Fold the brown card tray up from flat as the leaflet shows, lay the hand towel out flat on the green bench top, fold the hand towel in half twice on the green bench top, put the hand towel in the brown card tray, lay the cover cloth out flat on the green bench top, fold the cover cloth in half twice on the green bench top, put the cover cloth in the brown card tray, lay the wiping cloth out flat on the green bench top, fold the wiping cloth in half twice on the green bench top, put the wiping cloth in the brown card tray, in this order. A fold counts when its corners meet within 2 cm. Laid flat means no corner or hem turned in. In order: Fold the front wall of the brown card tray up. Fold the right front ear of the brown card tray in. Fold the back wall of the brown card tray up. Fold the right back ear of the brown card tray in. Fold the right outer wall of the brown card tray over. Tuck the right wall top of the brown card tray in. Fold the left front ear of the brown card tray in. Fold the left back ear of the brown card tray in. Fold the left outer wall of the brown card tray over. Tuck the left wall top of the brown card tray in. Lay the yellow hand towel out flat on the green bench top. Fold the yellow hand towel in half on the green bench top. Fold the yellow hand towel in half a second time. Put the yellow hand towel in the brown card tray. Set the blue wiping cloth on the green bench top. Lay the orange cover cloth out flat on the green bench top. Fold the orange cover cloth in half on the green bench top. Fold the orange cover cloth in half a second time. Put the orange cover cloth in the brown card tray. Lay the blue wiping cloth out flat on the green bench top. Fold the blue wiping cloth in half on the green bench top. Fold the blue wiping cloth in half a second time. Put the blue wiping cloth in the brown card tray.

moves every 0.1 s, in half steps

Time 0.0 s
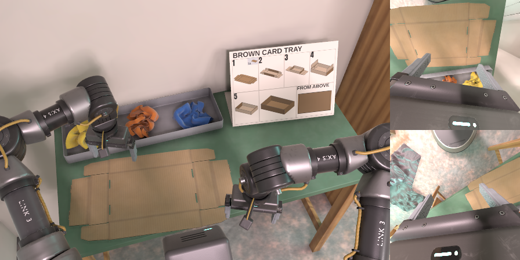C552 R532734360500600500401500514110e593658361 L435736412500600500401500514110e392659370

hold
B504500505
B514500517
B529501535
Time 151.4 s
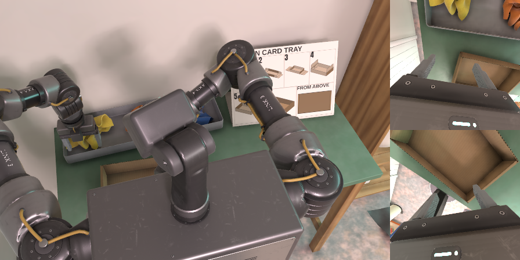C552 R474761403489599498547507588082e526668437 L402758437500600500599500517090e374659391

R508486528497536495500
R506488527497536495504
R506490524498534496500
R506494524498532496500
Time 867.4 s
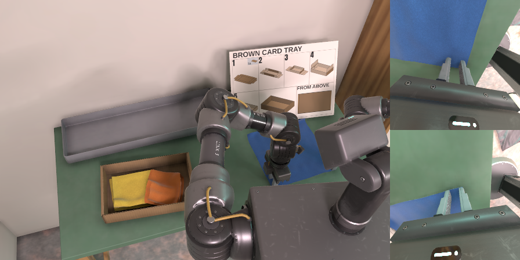C552 R621797440500600501525501403020e670695426 L565797424500600501526501403021e511699425

R504504490 L504502493
R505504485 L505504488500502500500
R506504481500502500500 L505504485
R508504475498504499500 L504502483500504500500
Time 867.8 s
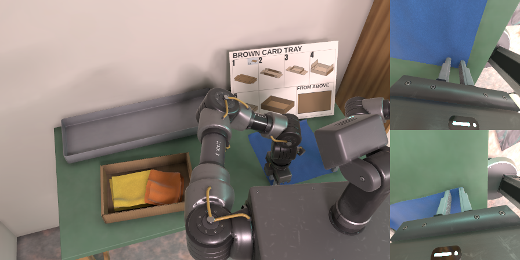C552 R621797437500600501525501403020e671695425 L565797422500600501525501403021e512699425

R509504471497504500500 L504502480
R508504470499504502500 L506502478500504500500
R508504470500504500500e510500495 L506502478
R508506473 L504504480499504502500
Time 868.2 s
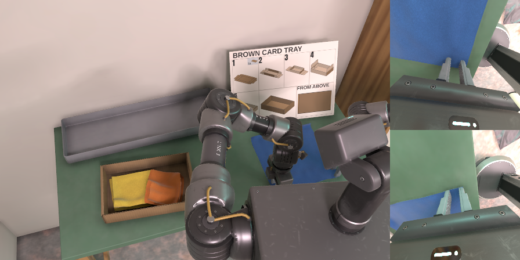C552 R623797432499600500522501402020e674695424 L566797418500600501523501403021e513699425

R507506477498502499500 L504504483
R506504481 L502504486500502500500
R505502485 L502502489500502500500
R505490491500502500500 L501490493
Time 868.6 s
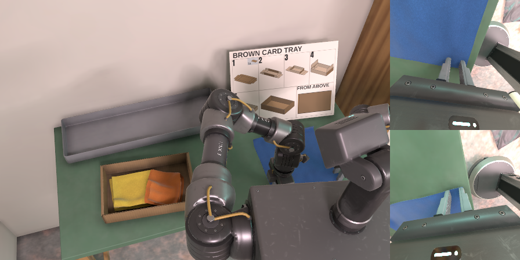C552 R624797429500600500521500402020e675695423 L567797416500600501522501402021e514699424

R503476497 L500476497
R500466503 L500466503
R498462506498500499503 L499460507500500500505
R490460523500498500500 L493458520500498500500
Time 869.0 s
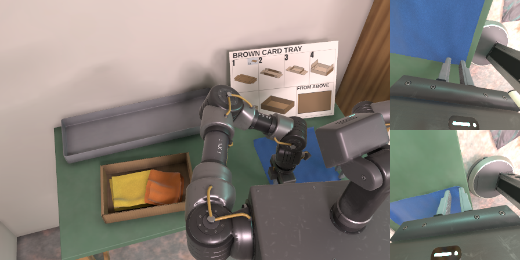C552 R624792428500600500520500402020e676691423 L567791416500600501521501402021e514695425

R483460544500496500506 L487458539500496500500
R479466564500494500500 L480466557500494500500
R475474571498494499503e464474517 L479474564498494499504
R477482573500496500500 L478482565
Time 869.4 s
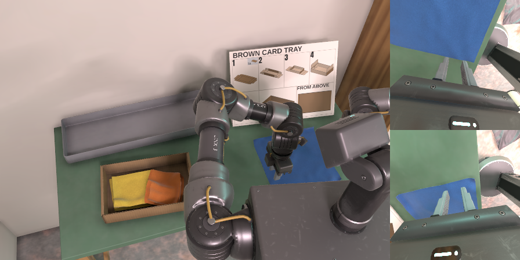C552 R620785439500600500524500403029e671686425 L564784426500600501524501403030e509689426

R478488565 L480488560500498500500
R481494555500498500500 L482494551
R482494548500498500504 L488496545502498501503
R484498539 L491498537
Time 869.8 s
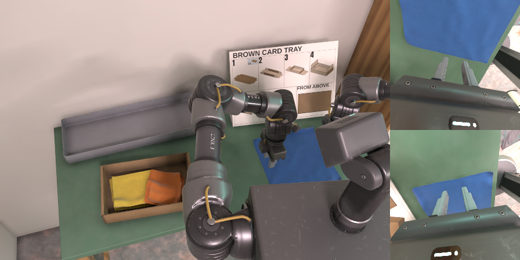C552 R616783451500600499525499403033e664684428 L560783437500600501526500403033e507687426

R487500531 L492498527
R493500518 L495498515
hold
hold
